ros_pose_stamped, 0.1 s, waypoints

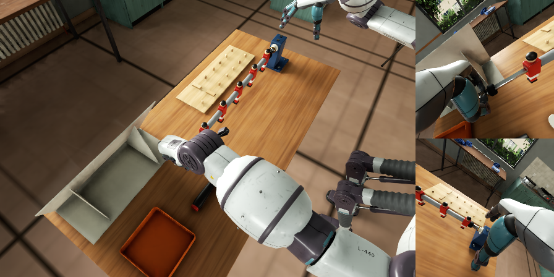R 689 -75 1064, 0 0 -100, 100 0 0, 119, tips 21 -14 152, 30 130 154, 6 130 155. L 777 613 920, 1 0 -100, -100 0 -1, 4, tips 24 -40 133, 27 -74 135, 9 -55 79. Camera 502 851 1619, 30 -45 -84, -82 -57 1
right_pose: {position: {x: 0.6894, y: -0.0755, z: 1.0637}, orientation: {x: -0.707, y: -0.707, z: 0.000, w: 0.000}}
right_gripper: {position: 0.1190}
right_thumb: {thumb_x: 0.0213, thumb_y: -0.0135, thumb_z: 0.1519}
right_index: {index_x: 0.0300, index_y: 0.1296, index_z: 0.1536}
right_middle: {middle_x: 0.0057, middle_y: 0.1303, middle_z: 0.1545}
left_pose: {position: {x: 0.7774, y: 0.6130, z: 0.9201}, orientation: {x: -0.708, y: 0.706, z: -0.003, w: 0.002}}
left_gripper: {position: 0.0040}
left_thumb: {thumb_x: 0.0241, thumb_y: -0.0402, thumb_z: 0.1328}
left_index: {index_x: 0.0267, index_y: -0.0737, index_z: 0.1353}
left_middle: {middle_x: 0.0086, middle_y: -0.0555, middle_z: 0.0788}

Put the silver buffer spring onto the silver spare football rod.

right_pose: {position: {x: 0.6894, y: -0.0754, z: 1.0637}, orientation: {x: -0.707, y: -0.707, z: 0.000, w: 0.000}}
left_pose: {position: {x: 0.7778, y: 0.6139, z: 0.9201}, orientation: {x: -0.707, y: 0.707, z: -0.002, w: 0.002}}
left_gripper: {position: 0.0000}
left_thumb: {thumb_x: 0.0245, thumb_y: -0.0457, thumb_z: 0.1305}
left_index: {index_x: 0.0279, index_y: -0.0675, index_z: 0.1322}
left_middle: {middle_x: 0.0086, middle_y: -0.0556, middle_z: 0.0788}
